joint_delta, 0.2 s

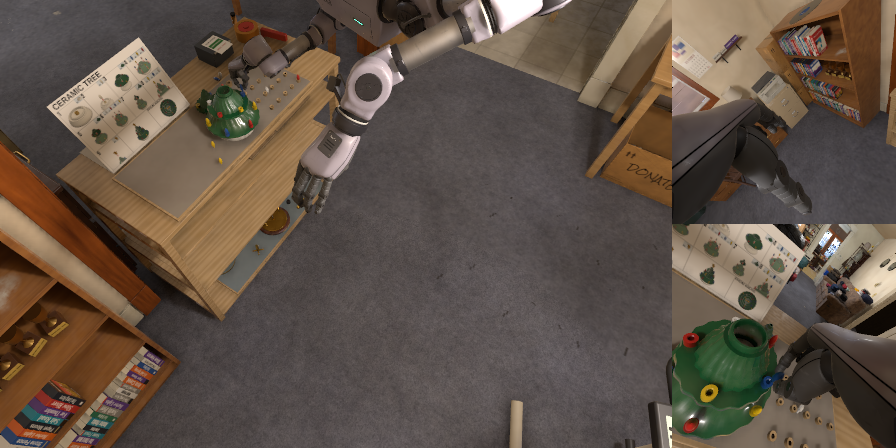R joints -32 6 119 -33 -82 86, 235 -397 1037, 2 -1 -100, 18 -98 1, 0, tips 15 36 124, 21 58 125, 5 45 63, -12 43 55, -28 40 51. L joints -5 128 127 86 -36 55, 488 386 1466, 0 0 -100, -100 0 0, 96, tips 15 12 123, 26 -105 124, 5 -106 125, -16 -106 122, -40 -102 103. Torso joints 802. Base. Camera 793 799 2172, -32 -39 -86, -75 66 -2

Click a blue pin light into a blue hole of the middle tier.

R505497483497512506501t503512496i499488495m500500500r500500500l500500500 B500500500
